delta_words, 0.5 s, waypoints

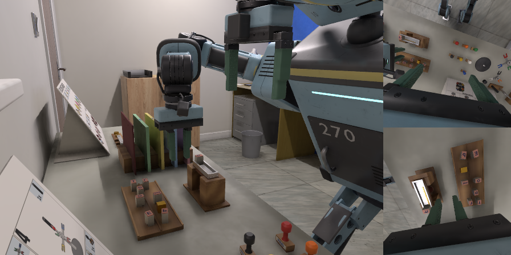R -32 240 632, 1 100 0, -92 1 -39, 27. L 103 52 455, 0 100 0, 46 0 -89, 110. Base. Camera 365, 0 26 97, 100 1 0

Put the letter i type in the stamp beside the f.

R left 54 down 51 near 37 tipaway 0 L right 0
